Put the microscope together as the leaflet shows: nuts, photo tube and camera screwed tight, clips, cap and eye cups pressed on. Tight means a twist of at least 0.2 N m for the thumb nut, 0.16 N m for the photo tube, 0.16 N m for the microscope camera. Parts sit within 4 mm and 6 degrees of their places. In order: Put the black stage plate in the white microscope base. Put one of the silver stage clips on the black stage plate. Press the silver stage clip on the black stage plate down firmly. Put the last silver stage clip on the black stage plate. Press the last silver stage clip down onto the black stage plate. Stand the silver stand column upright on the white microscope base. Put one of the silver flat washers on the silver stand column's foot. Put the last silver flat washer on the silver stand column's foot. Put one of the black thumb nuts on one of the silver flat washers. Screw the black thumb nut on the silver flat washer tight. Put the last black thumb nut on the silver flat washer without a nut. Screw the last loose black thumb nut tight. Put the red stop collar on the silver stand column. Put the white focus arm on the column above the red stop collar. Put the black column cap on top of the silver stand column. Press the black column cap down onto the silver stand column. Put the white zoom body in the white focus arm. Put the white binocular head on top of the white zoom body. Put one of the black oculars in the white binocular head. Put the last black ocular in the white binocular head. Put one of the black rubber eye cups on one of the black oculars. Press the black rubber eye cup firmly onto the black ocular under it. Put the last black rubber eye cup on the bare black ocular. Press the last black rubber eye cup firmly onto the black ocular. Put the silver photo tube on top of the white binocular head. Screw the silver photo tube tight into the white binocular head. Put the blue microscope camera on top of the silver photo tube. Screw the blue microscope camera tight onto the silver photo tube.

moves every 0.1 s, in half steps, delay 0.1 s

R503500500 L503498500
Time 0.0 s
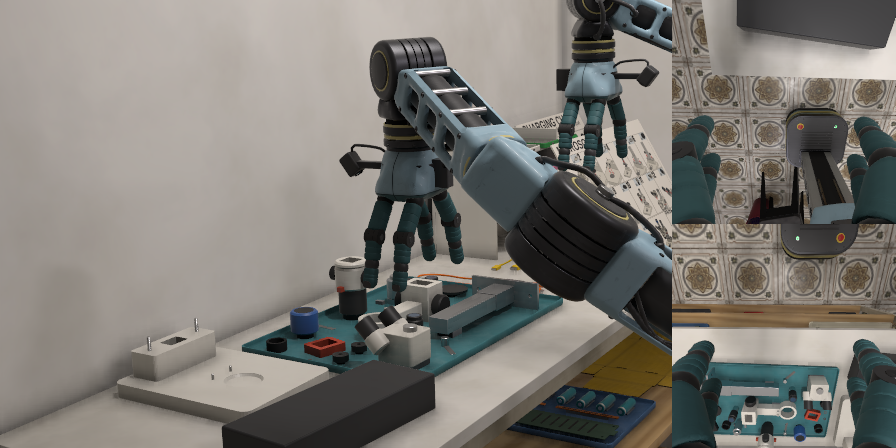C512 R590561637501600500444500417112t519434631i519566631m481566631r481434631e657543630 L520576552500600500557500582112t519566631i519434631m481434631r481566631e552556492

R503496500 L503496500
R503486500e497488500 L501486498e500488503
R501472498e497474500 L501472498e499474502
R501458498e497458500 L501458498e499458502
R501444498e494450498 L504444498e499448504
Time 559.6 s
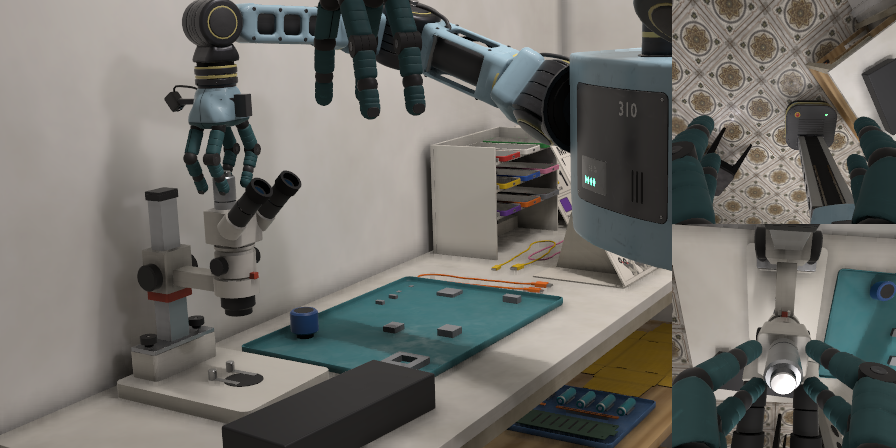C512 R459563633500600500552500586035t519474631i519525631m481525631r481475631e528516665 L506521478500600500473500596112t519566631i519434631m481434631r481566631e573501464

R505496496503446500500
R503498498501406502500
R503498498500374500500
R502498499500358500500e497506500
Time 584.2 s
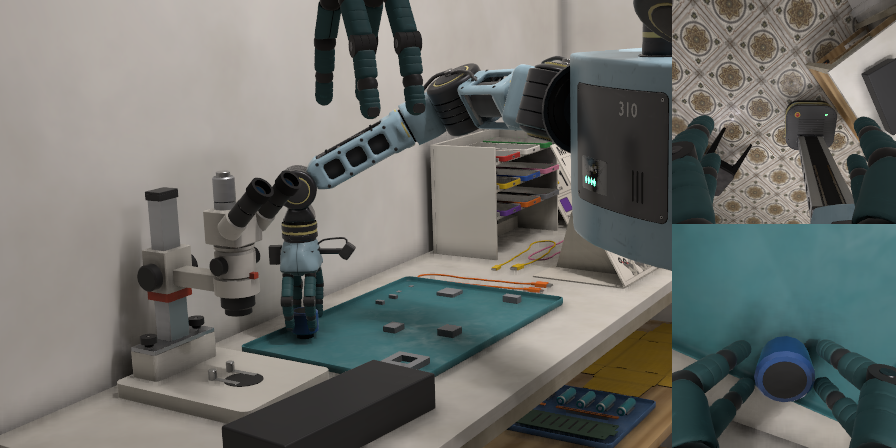C512 R482632693500600500488500401050t519467631i519533631m481533631r481467631e551544686 L506521479500600500473500596112t519566631i519434631m481434631r481566631e573501464

Rt500507498i500488497m500488497r500512497
Rt500516495i500474491m500474491r500525491
Rt500524490i500464483m500464483r500536483
Rt500519493i500471487m500472488r500530487
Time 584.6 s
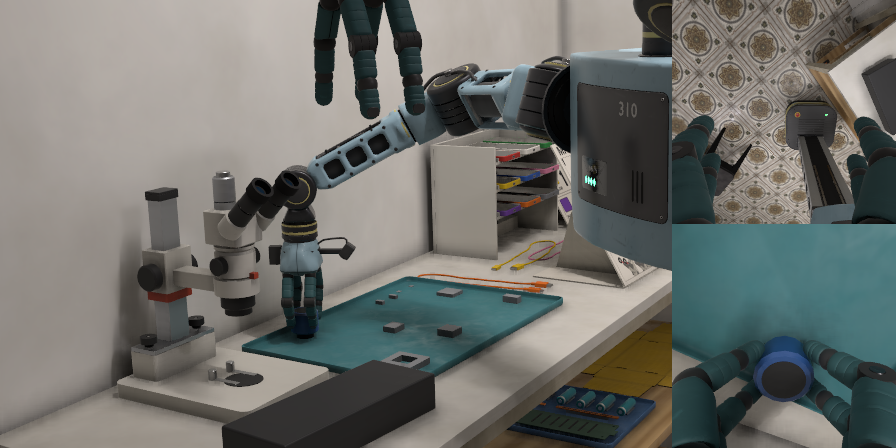C512 R482632693500600500488500401029t519477630i519523630m481522630r481477630e551544686 L506521479500600500473500596112t519566631i519434631m481434631r481566631e573501464

Rt499516495i500475490m500476490r500526490
Rt499513496i500477491m500478491r500523491
Rt499512496i500479492m500480492r500522492
Rt499511497i500480493m500481494r500520493
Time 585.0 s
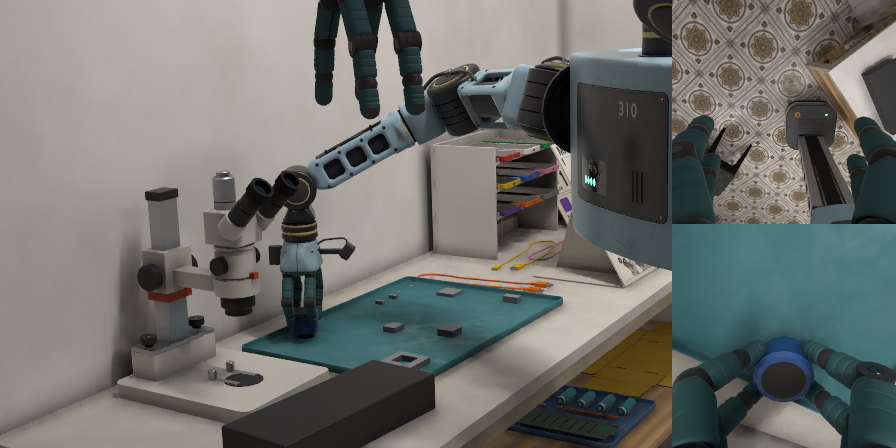C512 R482632693500600500488500401028t519478630i519522630m481521630r481477630e551544686 L506521479500600500473500596112t519566631i519434631m481434631r481566631e573501464

Ri500481494m500482494
Ri500482494m500483494r500519494
Rt500510497r500518494
R502494499i500483494m500484494r500517494
R503482498t500509498m500484495r500517495
R503468498i500484495
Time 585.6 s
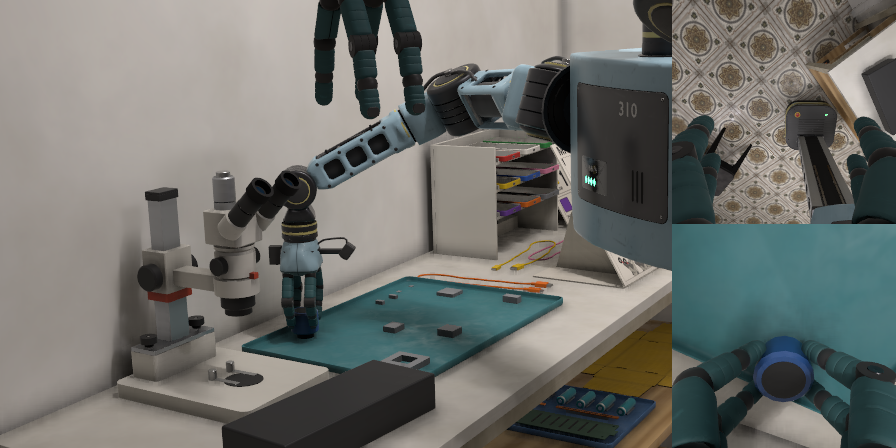C512 R482632693500600500488500401028t519478630i519522630m481522630r481477630e551544686 L506521479500600500473500596112t519566631i519434631m481434631r481566631e573501464

R503458498
R503458498m500485495r500516495
R504468499t499508497i500485495m500486495r500515495
Rt499508498i500486496m500487496
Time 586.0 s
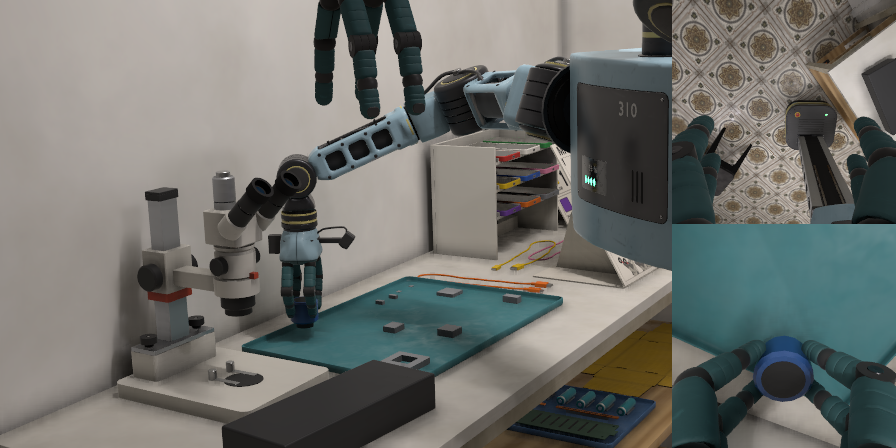C512 R482627693500600500488500401028t519478630i519522630m481522630r481477631e554544687 L506521479500600500473500596112t519566631i519434631m481434631r481566631e573501464

Rt499507498i500487496r500514496
Ri500486496r500515495
Rt500508498
hold
R499488488
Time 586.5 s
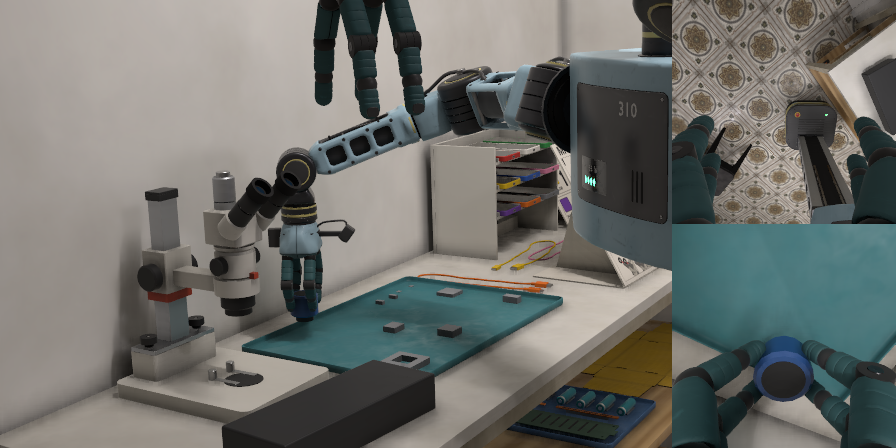C512 R482625693500600500488500401029t519478630i519522630m481522630r481477631e555544687 L506521479500600500473500596112t519566631i519434631m481434631r481566631e573501464

R493470475500498500500
R481446454500490500500
R472426433500474500500
R463410414500454500500t499507498i500487496m500488496r500514496
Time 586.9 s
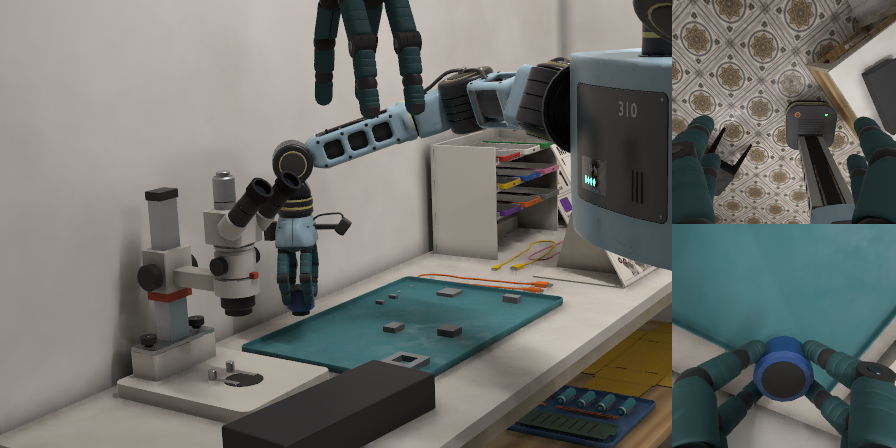C512 R480620689500600500491500400029t519478630i519522630m481522630r481477631e555544687 L506521479500600500473500596112t519566631i519434631m481434631r481566631e573501464

R459402403502438499500
R457394399502424499500
R459388402502414499500
R464378412499406498500
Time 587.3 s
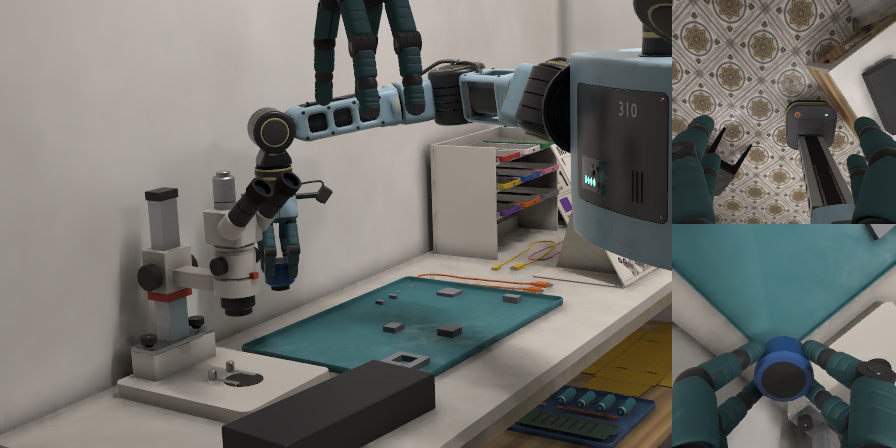C512 R473604673500600501526501403029t519478630i519522630m481522630r481477631e550541685 L506521478500600500473500596112t519566631i519434631m481434631r481566631e573501464

R472372423499402498500
R479366435500402500500
R484362444500402500500
R485358448501408502500e461450470
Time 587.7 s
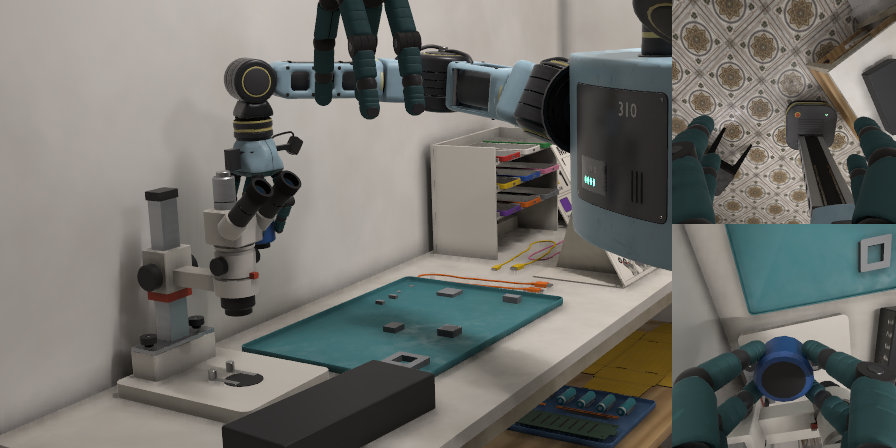C512 R468583661500600501574501432029t519478630i519522630m481522630r481477631e542536682 L506521479500600500473500596112t519566631i519434631m481434631r481566631e573501464

R486358447502412499500
R485362438503424500500
R482368425502436499500
R476384412500454500500
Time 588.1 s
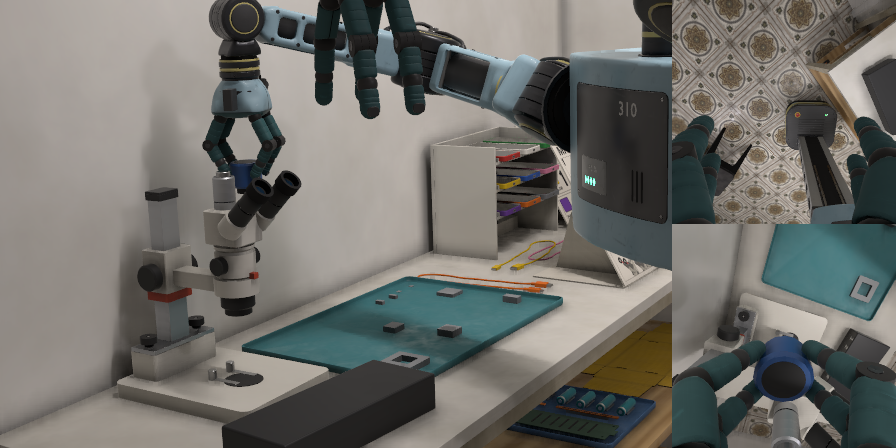C512 R465559652499600502597501475029t519478630i519522630m481522630r481477631e536527676 L506521479500600500473500596112t519566631i519434631m481434631r481566631e573501464

R475408403500472500500
R478442408e457456435
R482476422e468470449
R489496447e482482468
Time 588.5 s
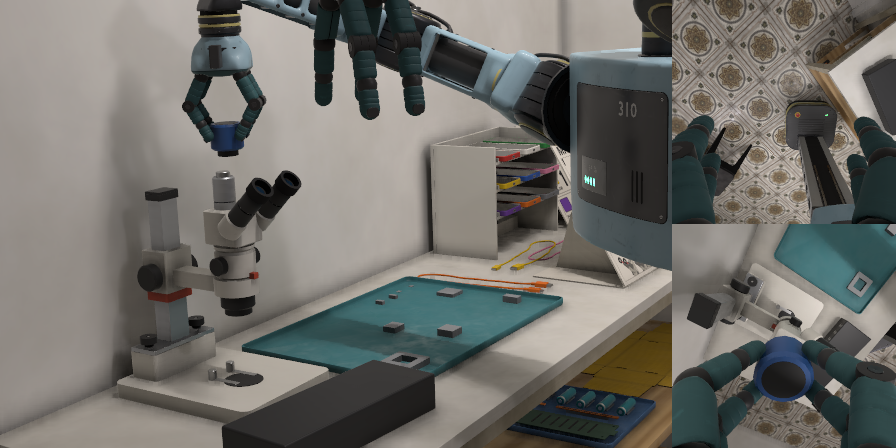C512 R460545637500600502600501492029t519478630i519522630m481522630r481477631e527518665 L506521478500600500473500596112t519566631i519434631m481434631r481566631e573501464

R496504472e489494483
R500502490
hold
hold
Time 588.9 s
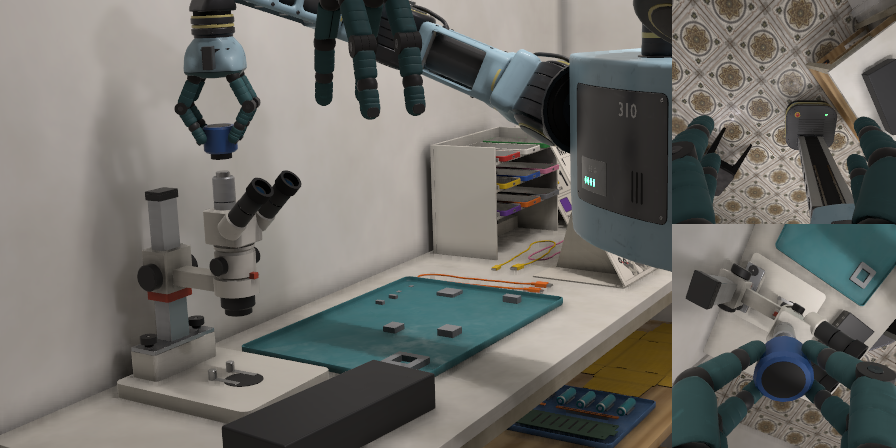C512 R459546632499600502600501491029t519478630i519522630m481522630r481477631e525516662 L506521478500600500473500596112t519566631i519434631m481434631r481566631e573501464

hold
R506506501498502501500
R508512501
R507516502
R506514501
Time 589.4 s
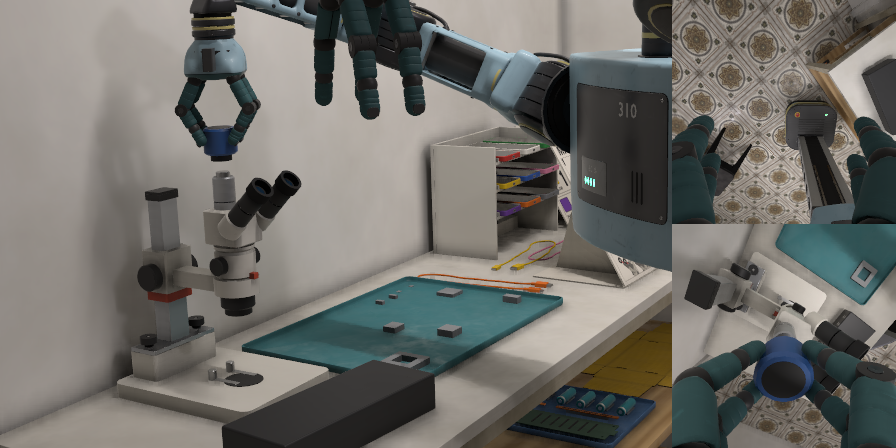C512 R459547632499600501600501491029t519478630i519522630m481522630r481477631e525517663 L506521478500600500473500596112t519566631i519434631m481434631r481566631e573501464

R504510499
hold
hold
hold
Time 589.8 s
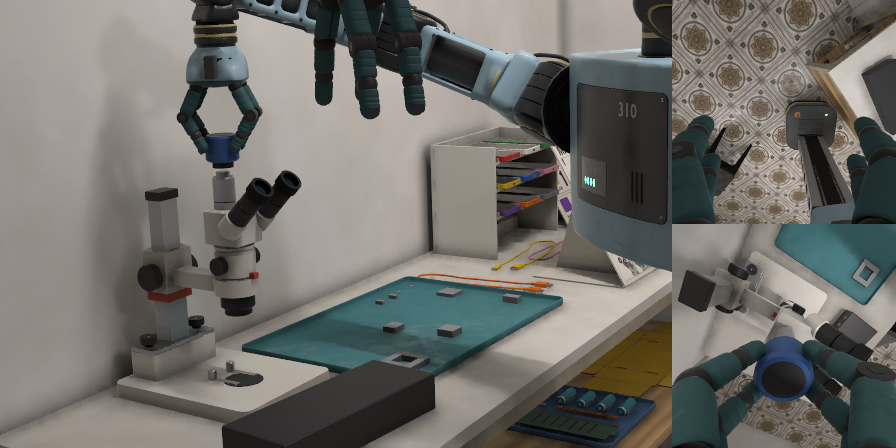C512 R459549632499600501600501491029t519478630i519522630m481522630r481477631e526518664 L506521478500600500473500596112t519566631i519434631m481434631r481566631e573501464

hold
hold
hold
R504498499
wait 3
R501500502502500499500
R501504502
R500508500
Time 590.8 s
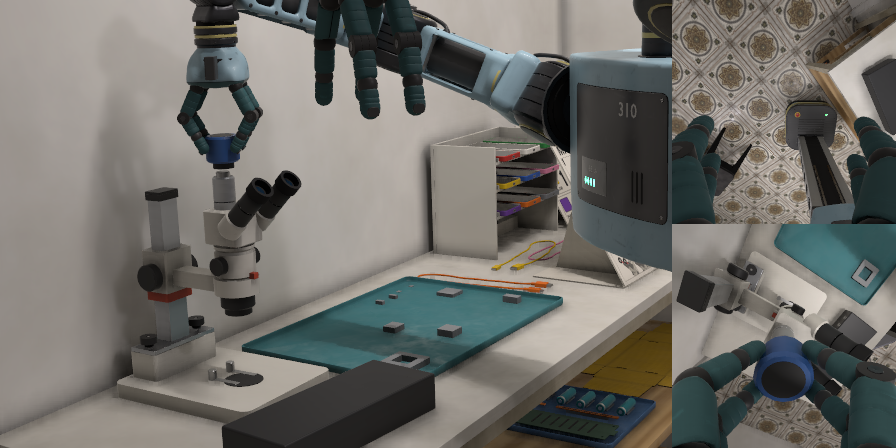C512 R460549632499600501600501491029t519478630i519522630m481522630r481477631e526518664 L506521478500600500473500596112t519566631i519434631m481434631r481566631e573501464

R502510499
R502510499
R503508498
hold
